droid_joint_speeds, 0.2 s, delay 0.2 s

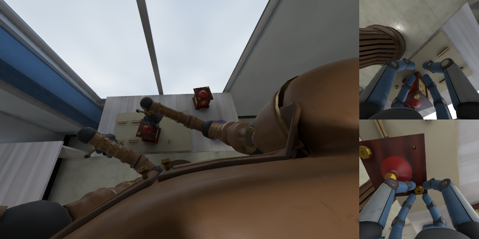R joints 24 22 -71 93 21 -100 129, 549 22 947, 0 0 -100, 17 -99 0, 32, tips 0 -26 178, 26 0 178, 0 26 178, -26 0 178. L joints -87 25 121 123 -22 -108 -151, 431 340 997, 0 0 -100, 29 96 0, 36, tips 0 27 178, 28 0 179, 0 -28 179, -27 0 179. Torso joints 626. Camera 94 -21 1849, 41 -15 -90, -35 -94 0

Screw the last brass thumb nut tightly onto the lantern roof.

[0.13, 0.31, -0.41, 0.00, 0.35, 0.13, -1.49, 0.82, 0.000, 0.000, 0.000, 0.000, 0.000, 0.000, 0.000, 0.000, 0.000, 0.000, 0.000, 0.000, 0.00, 0.00, -0.01, 0.01, 0.00, -0.02, 0.00, 0.82, 0.000, 0.000, 0.000, 0.000, 0.000, 0.000, 0.000, 0.000, 0.000, 0.000, 0.000, 0.000, -0.007]
